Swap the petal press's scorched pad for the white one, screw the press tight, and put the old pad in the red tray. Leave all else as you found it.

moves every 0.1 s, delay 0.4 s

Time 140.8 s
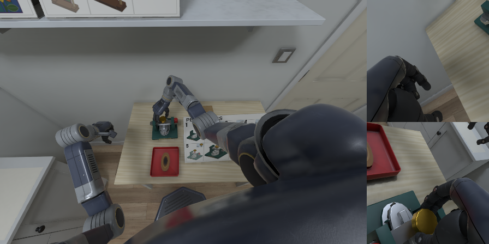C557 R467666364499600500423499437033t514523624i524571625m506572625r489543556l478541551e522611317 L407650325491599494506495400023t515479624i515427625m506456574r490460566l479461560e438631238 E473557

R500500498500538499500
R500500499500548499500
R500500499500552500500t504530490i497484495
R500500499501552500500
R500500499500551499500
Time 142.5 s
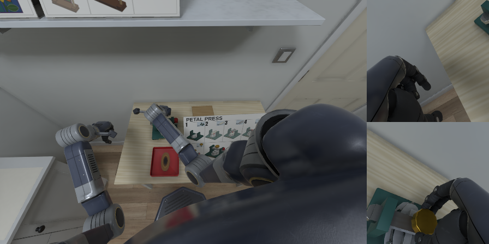C557 R467666364499600500523501597033t514523624i523571625m506572625r489543556l478541551e513628279 L407650325491599494506495400023t515479624i515427625m506456574r490460566l479461560e438631238 E473557

R501500498499514500500
hold
hold
R502499498500499500500t503526492i498487497m500487496
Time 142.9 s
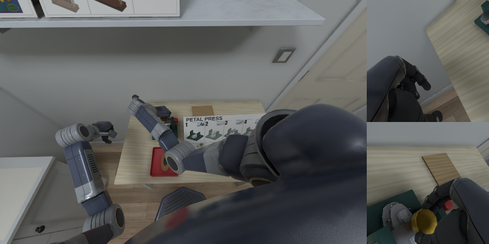C557 R467666364500600501585500552033t514523624i523571625m506572625r489543556l478541551e495614289 L407650325491599494506495400023t515479624i515427625m506456574r490460566l479461560e438631238 E473557

R502500499500497500500t501511498i499494499m500495499
R502500499499492500500t499500500i500501500m500501500
R502499499499484501500t499498500i500502500m500502500
R502500499500468501500t499497500i500503500m500503500
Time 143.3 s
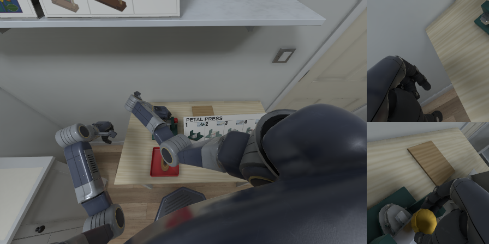C557 R467666364500600500591500541033t515523624i523571625m506571625r489543556l478541551e493611292 L407650325491599494506495400023t515479624i515427625m506456574r490460566l479461560e438631238 E473557

R502500499500454500500t499497500i500503500m500504500
R501499499500447500500t499493500i500506500m500506500r500499504l500499502
R501499500500446501500t500495500i500504500m500504500l501498505
R501500500500447501500r500498507l500499504
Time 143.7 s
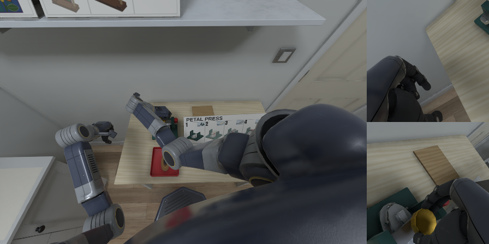C557 R467666364500600500585501552037t515521625i523573625m506573625r489543556l478541551e496615289 L407650325492599494506495400023t515479624i515427625m506456574r490460566l479461560e438631238 E473557

R501499500501448500500t501500500r500500504
R501499500501449500500i501500500r500501503l500500502e528507501
R500499500500449501500r500500502e526504513
R500499500500449501500r500500502e523500522
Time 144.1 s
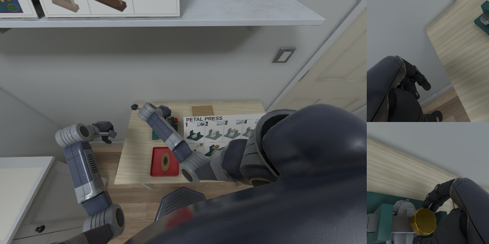C557 R467666364500600499527501596048t514515625i523578625m506579625r490542559l478540553e512627280 L407650325492599494506495400023t515479624i515427625m506456574r490460566l479461560e438631238 E473557

R501500500500449501500l501500502e518496529
R502500500499448501500r500499501
R502500500499447501500
R501499500499446501500r500499501l500500501
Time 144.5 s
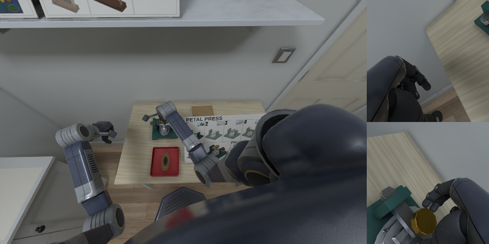C557 R467666364501600499451501587049t515515625i524578625m506579625r490542563l478540557e525631280 L407650325492599494506495400023t515479624i515427625m506456574r490460566l479461560e438631238 E473557

R501498500499446500500l500499501
R501498501499446500500
R502498500499448501500
R502497499499462501500
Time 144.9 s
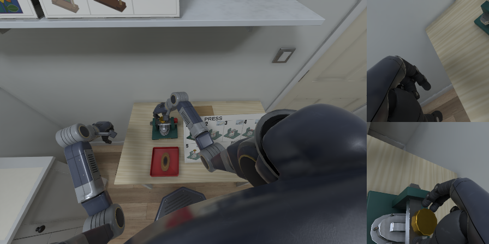C557 R467667364501600500404501527049t515515625i524578625m506579625r490541565l479540558e529628293 L407650325491599494506495400023t515479624i515427625m506456574r490460566l479461560e438631238 E473557

R501497499500483501500
hold
hold
Rt500501500i500499500m500499500
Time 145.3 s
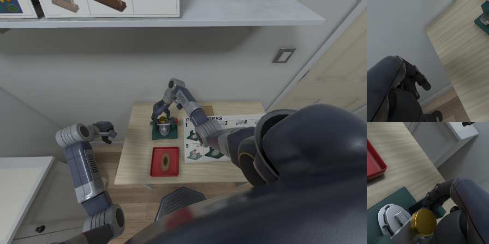C557 R467667364501600500414501449049t515515625i524578625m506579625r490540566l478539559e524614314 L407650325491599494506495400023t515479624i515427625m506456574r490460566l479461560e438631238 E473557

R501500499500501499500t500509500i500491500m500491500
R500500499500503499500t500513500i500488500m500488500
R500500499500506500500t500509500i500492500m500492500
R501499499500513500500t501508498i499497499m500497498r500500499l501500499
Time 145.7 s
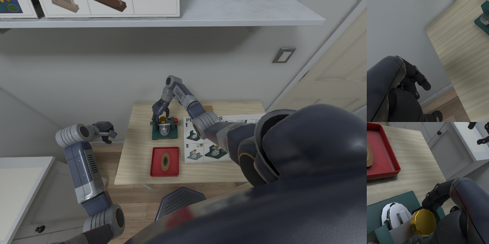C557 R467666364500600500423500437049t515515625i524578625m506579625r490540566l478539559e522611317 L407650325491599494506495400023t515479624i515427625m506456574r490460566l479461560e438631238 E473557

R501500499500530500500t502521494i498493497m500493496r500500497l501501498
R501500499500546500500t504531489i498487496m499487494l501500497
R500499498500553500500r500500497l501500497
R500499498501554500500t503530490i498484496m500484495r500500497l501500498
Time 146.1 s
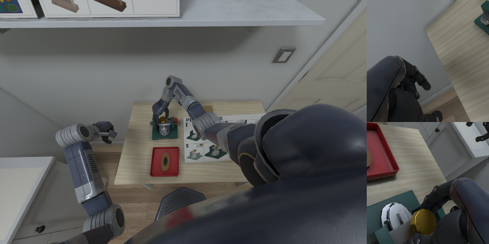C557 R467666364501600500420500440036t515520625i525571626m506572626r490540566l478539559e522612316 L407650325491599494506495400023t515479624i515427625m506456574r490460566l479461560e438631238 E473557

R500499498501553500500m500484495l501500498
R499499499500552500500i497483496r500500497l500500498
R499499499500552500500e493509468
R500499499500552500500t504530490i497484496r500501497l500500498e482505471
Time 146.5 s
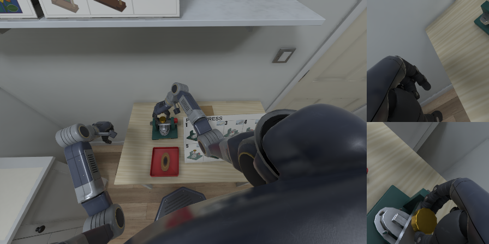C557 R467667364501600499400501497033t515523624i524571625m506572625r490540563l479539557e528624301 L407650325491599494506495400023t515479624i515427625m506456574r490460566l479461560e438631238 E473557

R500499500500552499500e475500477
R500500500500552499500e469495485
R500500499500553499500r500501498l500501499
R500500499500554499500
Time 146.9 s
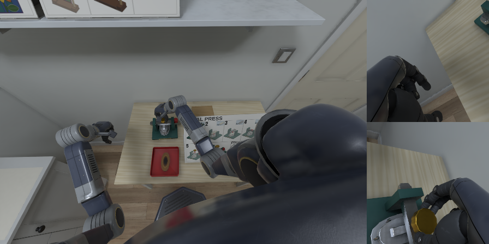C557 R467667364500600499428501569033t514523624i524571625m506572625r490540560l479539554e529631284 L407650325491599494506495400023t515479624i515427625m506456574r490460566l479461560e438631238 E473557

R500500499500555499500
R500500499500555499500r500501499l500501499
R501500499499555499500
R501500499499554500500
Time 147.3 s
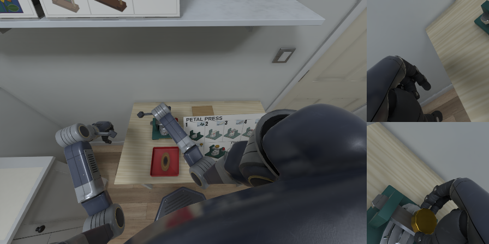C557 R467666364499600499498501600033t515523624i524571625m506572625r490541558l479539553e518629278 L407650325491599494506495400023t515479624i515427625m506456574r490460566l479461560e438631239 E473557

R501500498500538500500
R501499498500516500500
hold
hold
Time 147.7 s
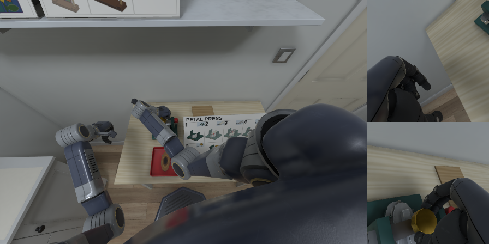C557 R467666364499600500572501569033t515523624i524571625m506571625r490542556l478541551e500619285 L407650325491599494506495400023t515479624i515427625m506456574r490460566l479461560e438631238 E473557

R501500498500499500500t503527491i498485496m500486495r499501500l500501500
R501500498500497500500t501513497i499493498m500494498r500501500
R501500499500492500500t500499500i500501500m500501500r500499500l500499500
R501500499500484500500t499498500i500502500m500502500r500499500l500499500
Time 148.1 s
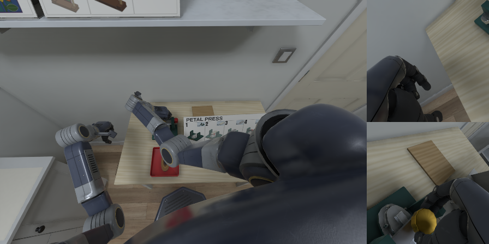C557 R467666364499600500591500541033t515523624i524571625m506571625r490542556l478541551e493611291 L407650325491599494506495400023t515479624i515427625m506456574r490460566l479461560e438631238 E473557

R501500499500468500500t499497500i500503500m500503500e519522478
R500500499500453500500t499497500i500503500m500504500
R501499499500447500500t500493500i500506500m500506500r500500502l501499502
R501499499500446501500t500495500i500504500m501505500r500499506l501499505
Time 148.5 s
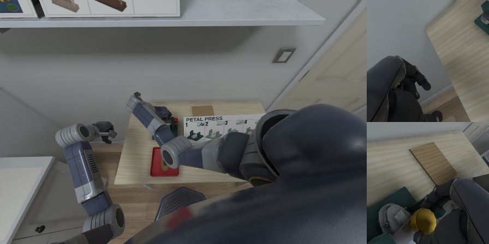C557 R467666364500600500589500546035t516522624i524572625m505572625r490543556l478542551e494613290 L407650325492599494506495400023t515479624i515427625m506456574r490460566l479461560e438631238 E473557

R501499500500447501500m501501500l501499505
R501499500500448500500r500499503
R501499500500449500500m500499500r500500502l500500502e529509504
R500499500500449501500r500500502l500500502e528505514
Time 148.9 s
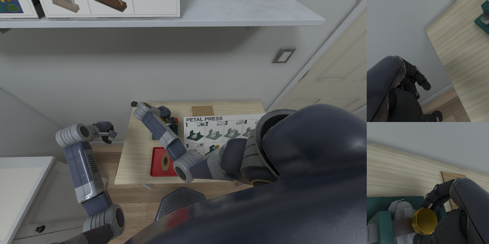C557 R467667364500600499546501589044t515518624i524576625m505577625r490542557l478541552e507624280 L407650325492599494506495400023t515479624i515427625m506456574r490460566l479461560e438631238 E473557

R500499500500449501500e524501522
R501499500500449502500r500500502l500500502e518497529
R502500500499448501500r500500502
R502500500499447501500l501500501
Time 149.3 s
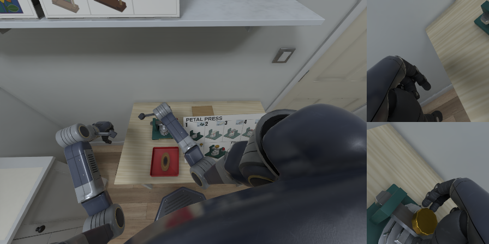C557 R467667364501600499469501595049t515515624i524579625m506578625r490541562l478539557e521630278 L407650325492599494506495400023t515479624i515427625m506456574r490460566l479461560e438631238 E473557

R501499500500446501500
R501498500500446501500
R501498500499446500500
R501498500499448500500
